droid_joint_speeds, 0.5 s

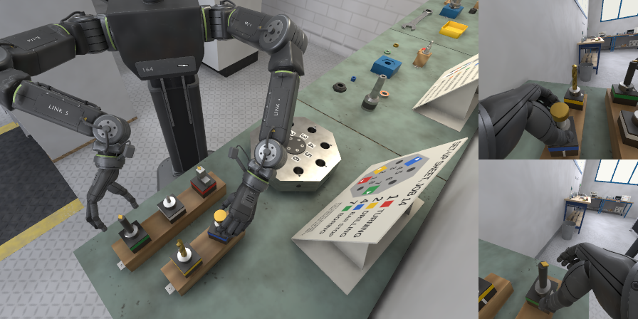R joints 105 35 -117 105 46 -74 152, 616 -155 162, 47 30 -83, 53 -85 0, 68, tips 13 -1 104, 18 80 105, 3 80 105, -10 80 102, -24 81 89. L joints 107 22 -144 68 25 21 134, 665 80 135, -10 -57 -81, -95 30 -9, 48, tips 12 -9 105, 17 -70 105, 3 -69 105, -11 -70 102, -23 -72 92. Torso joints 730. Base. Camera 957 53 720, -62 15 -77, 23 97 1

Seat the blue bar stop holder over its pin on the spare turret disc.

[0.00, 0.00, 0.00, 0.00, 0.00, 0.00, 0.00, 0.14, 0.000, 0.000, 0.000, 0.000, 0.000, 0.000, 0.000, 0.000, 0.000, 0.000, 0.000, 0.000, 0.000, 0.000, 0.000, 0.08, 0.06, 0.04, 0.29, 0.11, -0.48, 0.07, 0.40, 0.000, 0.000, 0.000, 0.000, 0.000, 0.000, 0.000, 0.000, 0.000, 0.000, 0.000, 0.000, 0.000, 0.000, 0.000, 0.000, 0.000, 0.000, 0.000]
